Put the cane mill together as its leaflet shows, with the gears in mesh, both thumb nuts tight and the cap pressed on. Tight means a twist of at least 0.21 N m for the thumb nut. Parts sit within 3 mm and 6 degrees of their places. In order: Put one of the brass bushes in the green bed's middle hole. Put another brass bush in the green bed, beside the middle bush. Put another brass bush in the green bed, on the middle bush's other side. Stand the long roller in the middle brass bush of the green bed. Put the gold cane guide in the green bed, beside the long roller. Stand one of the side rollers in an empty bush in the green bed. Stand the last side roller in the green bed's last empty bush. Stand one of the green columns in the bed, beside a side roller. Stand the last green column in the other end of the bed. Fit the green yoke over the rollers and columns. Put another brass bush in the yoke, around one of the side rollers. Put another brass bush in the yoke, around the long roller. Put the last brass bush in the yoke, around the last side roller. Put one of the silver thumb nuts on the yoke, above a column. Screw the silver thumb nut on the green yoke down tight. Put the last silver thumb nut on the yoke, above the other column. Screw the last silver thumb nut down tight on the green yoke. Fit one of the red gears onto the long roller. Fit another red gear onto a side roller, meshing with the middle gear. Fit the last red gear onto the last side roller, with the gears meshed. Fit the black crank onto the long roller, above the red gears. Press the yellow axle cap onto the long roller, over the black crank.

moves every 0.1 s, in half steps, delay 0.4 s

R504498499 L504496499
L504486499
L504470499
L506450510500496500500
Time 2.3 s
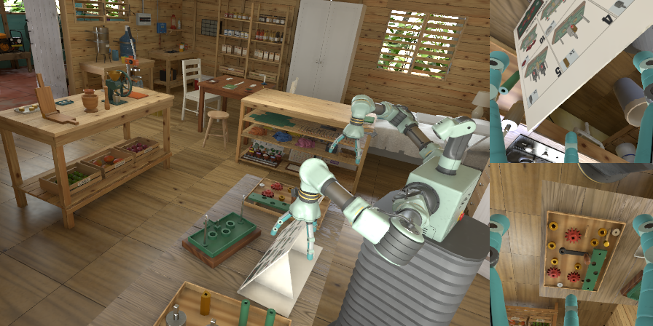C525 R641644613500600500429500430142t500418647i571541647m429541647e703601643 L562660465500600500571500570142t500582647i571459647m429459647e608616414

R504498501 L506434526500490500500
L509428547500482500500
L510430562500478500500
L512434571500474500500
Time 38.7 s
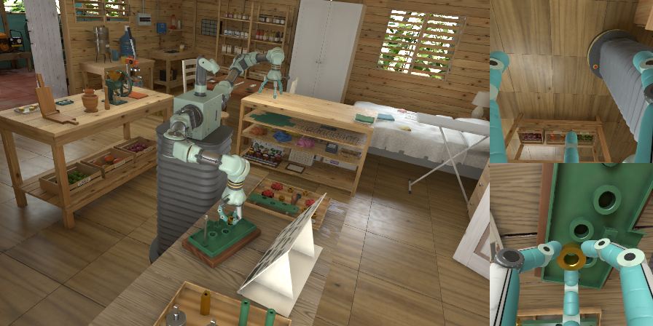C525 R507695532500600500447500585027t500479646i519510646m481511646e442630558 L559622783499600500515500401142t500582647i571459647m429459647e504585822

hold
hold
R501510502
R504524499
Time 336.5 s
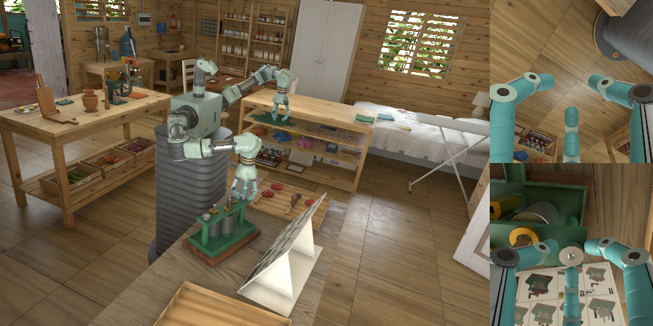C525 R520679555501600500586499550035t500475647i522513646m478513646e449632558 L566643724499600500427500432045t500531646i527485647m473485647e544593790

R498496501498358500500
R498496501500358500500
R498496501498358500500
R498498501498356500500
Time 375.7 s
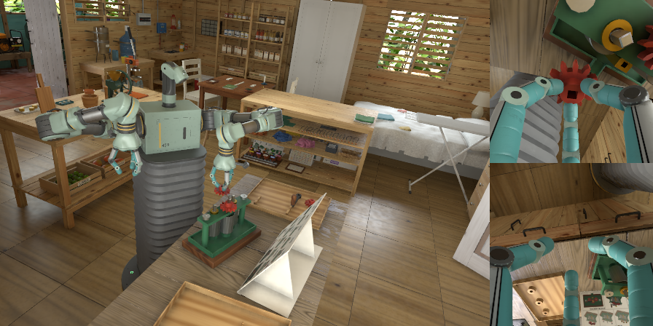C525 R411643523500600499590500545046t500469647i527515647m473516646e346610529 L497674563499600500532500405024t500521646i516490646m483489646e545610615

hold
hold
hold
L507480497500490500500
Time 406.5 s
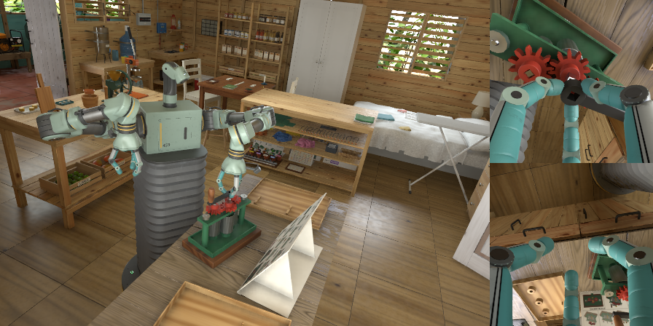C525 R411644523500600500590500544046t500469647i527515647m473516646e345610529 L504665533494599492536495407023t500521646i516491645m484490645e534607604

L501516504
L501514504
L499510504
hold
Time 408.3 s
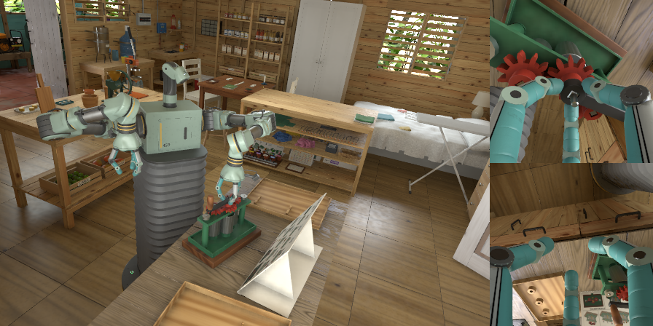C525 R411644523500600499590500544046t500469647i527515647m473516646e345610529 L504672533494600492536495407026t500524646i518490646m483490646e535611603

Li503498500m498499500
Lt500501500m497499500
L501494504i503498500
L499478504m498499501
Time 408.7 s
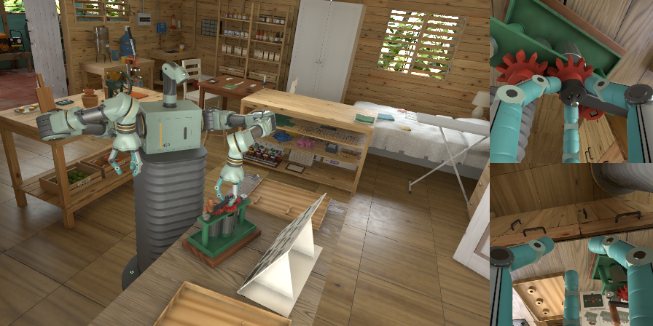C525 R411644523500600500590500544046t500469647i527515647m473516646e345610529 L504672533494599492536495407033t500527646i520489646m480488646e535612603

L505460505
L530448519i501499500
L563450539
L598478562502500499500
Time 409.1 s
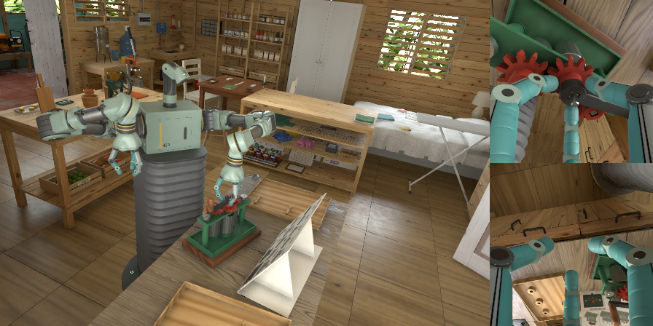C525 R411644523500600500590500544046t500469647i527515647m473516646e345610529 L504672533494599492536495407038t500527646i524487646m477487646e535611603

L619512577
L633540583505500497500
L637550582505500497500
L633550581505500497500
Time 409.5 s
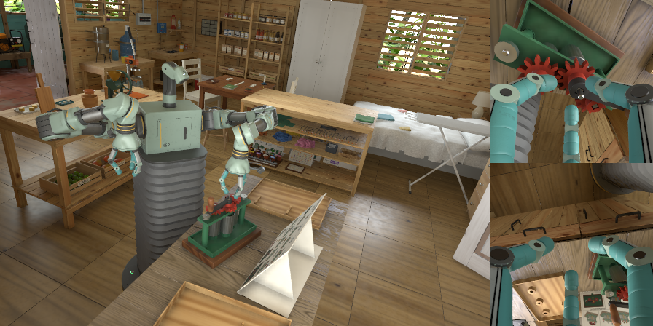C525 R411644522500600500590500544046t500469647i527515647m473516646e345610529 L510664537494599492536494407039t500527646i524486646m476486647e537607607

L629550582505500497500
L629552582
L629556582503500497500
L631554582503500497500
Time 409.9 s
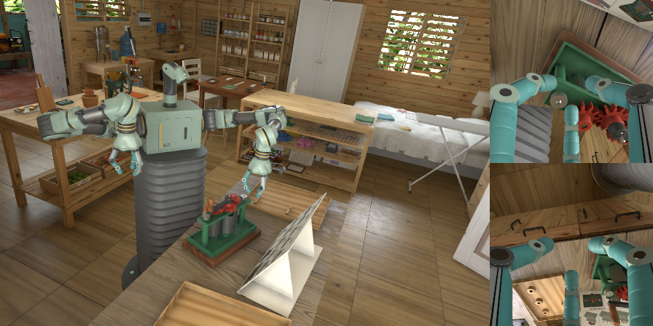C525 R411644523500600500590500544046t500469647i527515647m473516646e345610529 L534671551495600494536496407039t500527646i525486646m476486647e549610622

L629550582503500497500
L627550579505500497500
L625552579505500497500
L620552574
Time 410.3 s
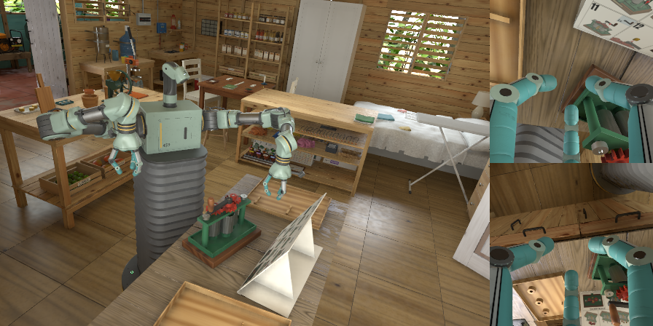C525 R411644523500600500590500544046t500469647i527515647m473516646e345610529 L557681565497600496536498407039t500527646i525486646m476486647e557616637

L609552569503500497500t500499501i498501501m501501500
L575548548t500497499i495502499m506503498
L540546530t500499500i498501500m501501500
L512530511
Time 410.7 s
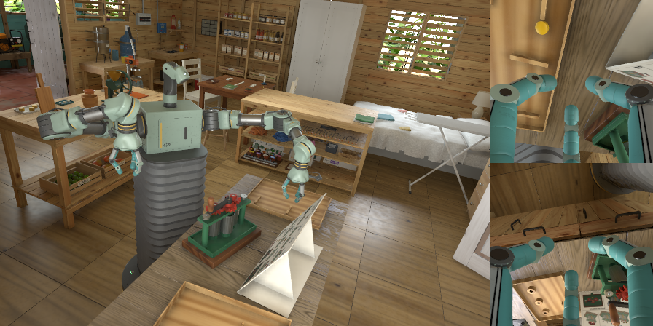C525 R411644523500600499590500544046t500469647i527515647m473516646e345610529 L581691579498600499535500406039t500527646i525486646m476486647e561622646

hold
L496498499500500498500m499499500
L496496501
hold
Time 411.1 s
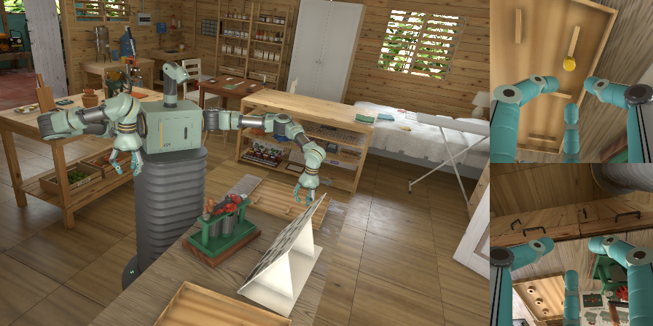C525 R411644523500600499590500544046t500469647i527515647m473516646e345610529 L594700587498600500535500406034t500526646i522488646m479488646e562627649

hold
hold
L496496501
hold
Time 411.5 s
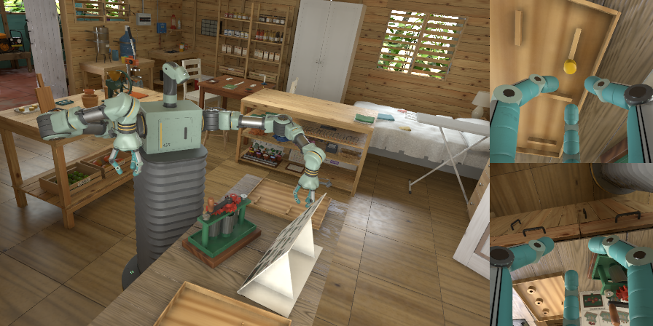C525 R411644523500600499590500544046t500469647i527515647m473516646e345610529 L594701587499600500535500406035t500526646i522488646m478487647e562628649

L496496499
hold
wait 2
L497520503
L497546505
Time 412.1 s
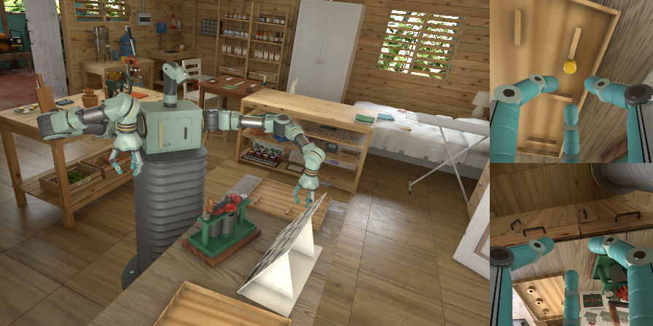C525 R411644523500600499590500544046t500469647i527515647m473516646e345610529 L594701587499600500535500406035t500526646i522488646m477487646e562628649

L497574505
L497582503
L496572501
L496550501
L496524501
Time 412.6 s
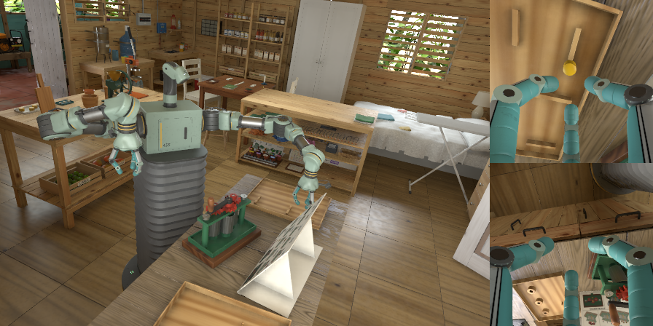C525 R411644523500600499590500544046t500469647i527515647m473516646e345610529 L594704587499600500535501406035t500526646i522488646m477487646e562630649

hold
hold
hold
hold
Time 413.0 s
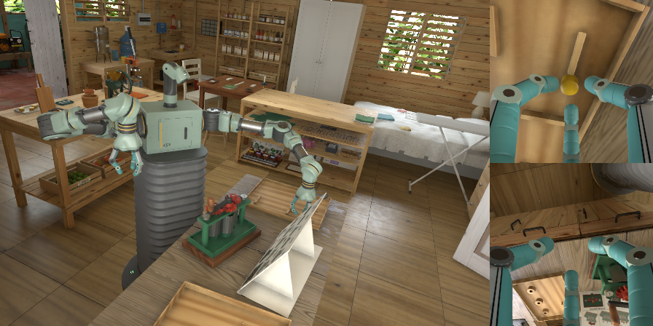C525 R411644523500600500590500544046t500469647i527515647m473516646e345610529 L594718587499600500535501406035t500526646i522488646m477487646e562637647

L501498502
L505498503t500497500i497502500m503502500
Lt500496500i496502500m504502500
Lt500496500i496502500m504502500
Lt500496500i496502500m504502500
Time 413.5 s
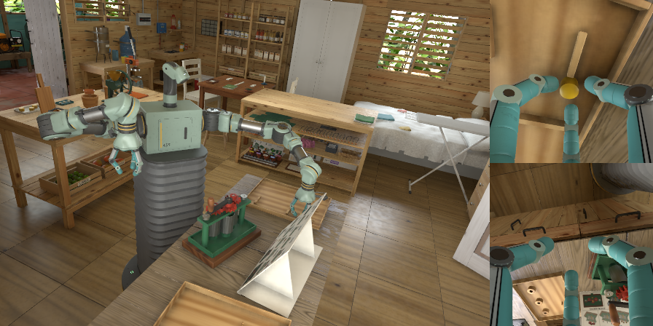C525 R411644523500600499590500544046t500469647i527515647m473516646e345610529 L594719587499600500535500406035t500526646i522488646m477487646e562638647

Lt500496500i496502500m504503500
Lt500496500i496502500m504503500
Lt500496500i496502500m504503500
Lt500496500i496502500m505502500
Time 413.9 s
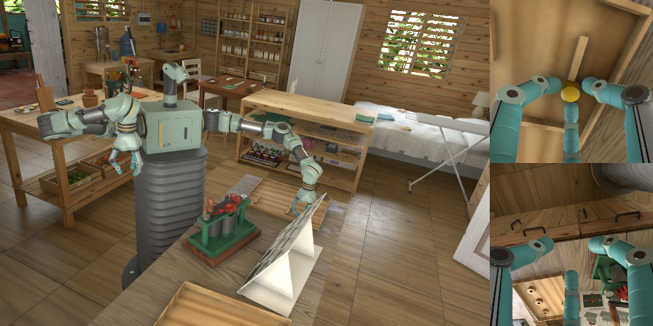C525 R411644523500600499590500544046t500469647i527515647m473516646e345610529 L595719588499600500535500406028t500522646i519489646m481489647e562638647

Lt500497499i496503498m505502498
L497498503t500492496i488507493m512507493
Lt500486492i481511487m519511487
Lt500485491i480511487m519511487
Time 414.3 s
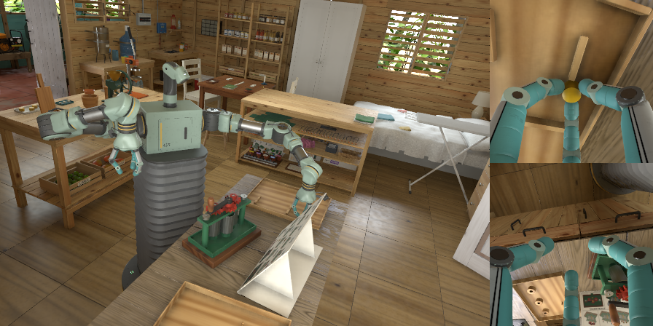C525 R411644523500600499590500544046t500469647i527515647m473516646e345610529 L595719588499600500535500406020t500518647i515491647m484491647e562638647

Lt500485492i482511488m518510488
Li482510489m518510489
L498494501t500486493
L498478501i482511489
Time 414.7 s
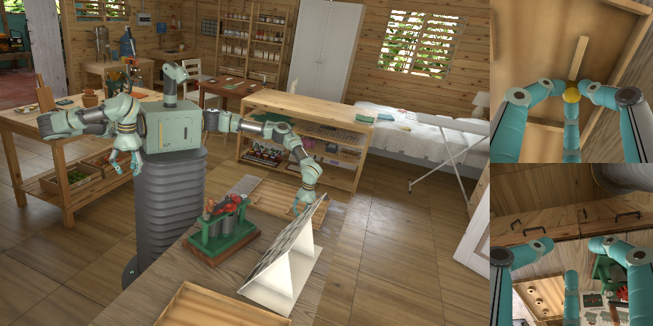C525 R411644523500600499590500544046t500469647i527515647m473516646e345610529 L594719588499600500535500406016t500517646i513492646m487493646e562638647

L496458499e501476496
L476440488e497460495
L451430472500498500500e496456489
L418426454500496500500
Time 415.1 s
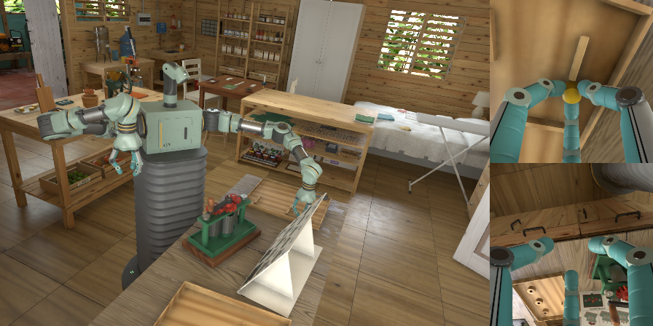C525 R411644523500600499590500544046t500469647i527515647m473516646e345610529 L594719588499600500535500406015t500517645i513492646m486493646e562638647

L397422441500494500500
L383424431500494500500
L379428428
L377426428500496500500
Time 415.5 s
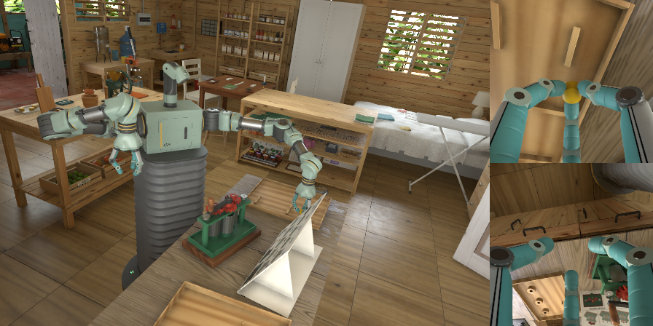C525 R411644523500600499590500544046t500469647i527515647m473516646e345610529 L591711586499600500536500407015t500517645i513492646m486493646e562632648

L377424430500494500500
L377424430
L379424430500494502500
L379424428500494502500
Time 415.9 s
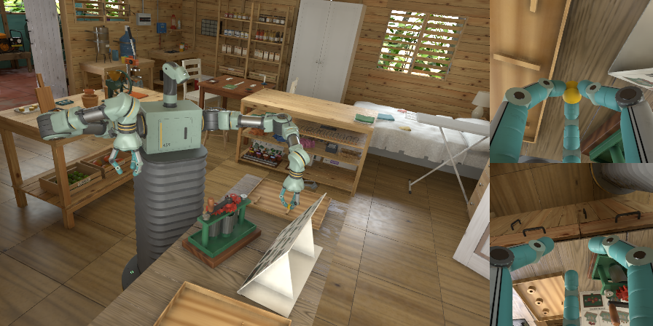C525 R411644523500600499590500544046t500469647i527515647m473516646e345610529 L572698574500600500539500408015t500517645i513492646m486493646e560625643

L382424427
L381424429502496500500
L381424429500494500500
L381424431500494500500
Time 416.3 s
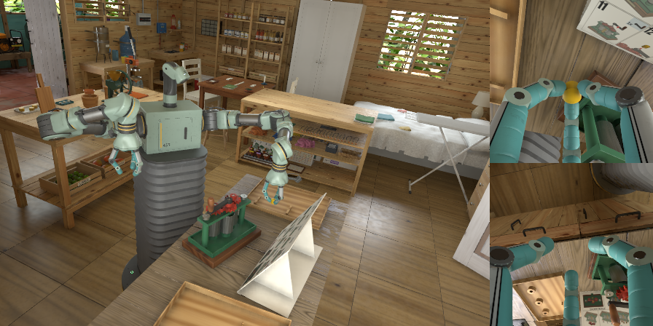C525 R411644523500600500590500544046t500469647i527515647m473516646e345610529 L550685561500600500542500409015t500517645i513492646m486493646e555617631

L382424433500494502500
L388430436500496502500
L398442443500496502500
L427476460
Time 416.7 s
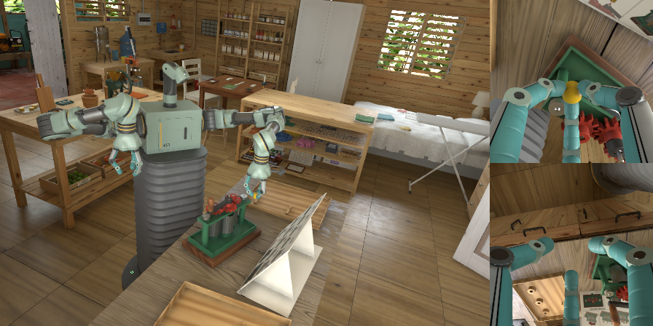C525 R411644523500600500590500544046t500469647i527515647m473516646e345610529 L529671547500600500545500411015t500517645i513492646m486493646e545609616

L458506480498498500500
L484520496
hold
hold
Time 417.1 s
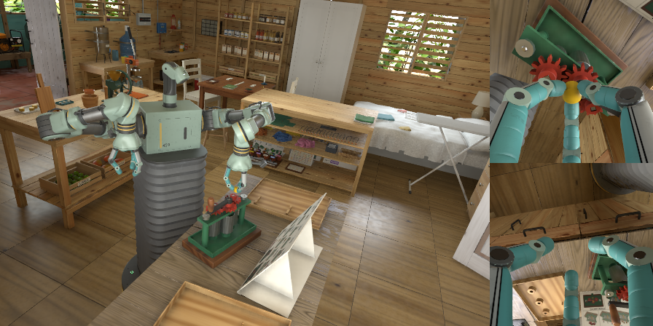C525 R411644523500600500590500544046t500469647i527515647m473516646e345610529 L508659535499600500548501412015t500517645i513492646m487493646e530602603

hold
hold
hold
L500498502i483512489
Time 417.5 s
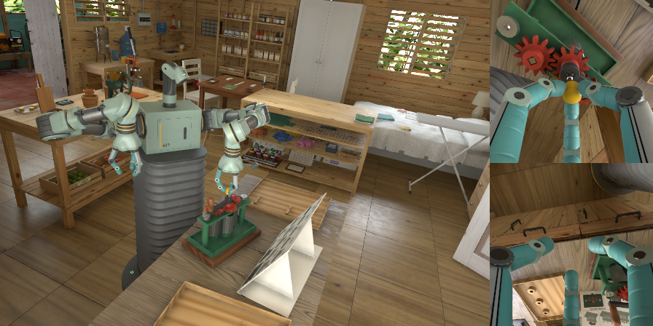C525 R411644523500600500590500544046t500469647i527515647m473516646e346610529 L503661532499600500548500413015t500517645i513492646m487493646e527603599

L503502505
L506512508
L506520510
L504520509
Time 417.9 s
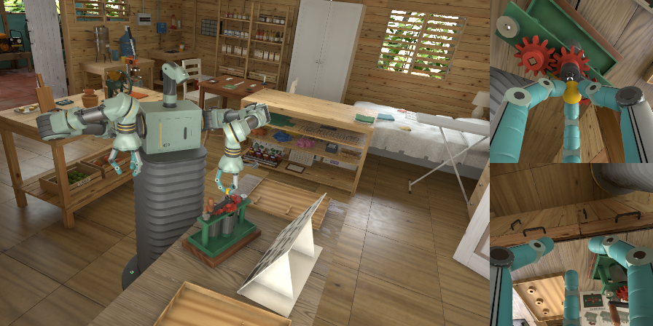C525 R411644523500600500590500544046t500469647i527515647m473516646e345610529 L503661532499600500548500413015t500517645i513492646m487493646e527603599

L503518507
L501516504
L501512504
hold
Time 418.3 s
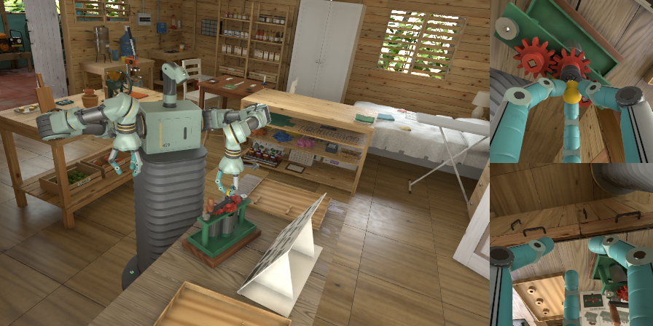C525 R411644523500600500590500544046t500469647i527515647m473516646e345610529 L503663532499600500548500412015t500517646i513493646m487493646e528604599

L501500504
hold
hold
hold
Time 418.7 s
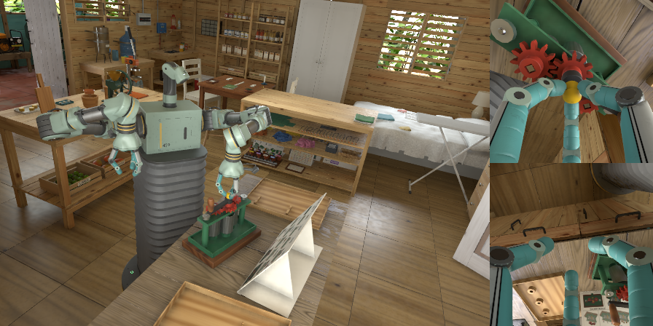C525 R411644523500600500590500544046t500469647i527515647m473516646e345610529 L504666533499600500548500412015t500517646i514493646m487493646e529606599

hold
L501498506
L503498507
hold
Lt500485493m517511490
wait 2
L501504506
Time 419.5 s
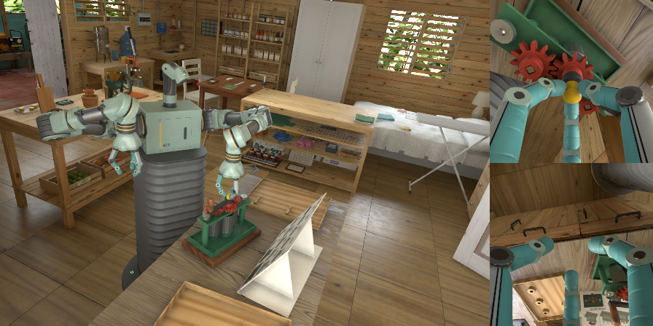C525 R411644523500600500590500544046t500469647i527515647m473516646e345610529 L504666533499600500548500412015t500517646i513493646m487493646e529606600

L501510506
L501514506
L501514504
L501518504
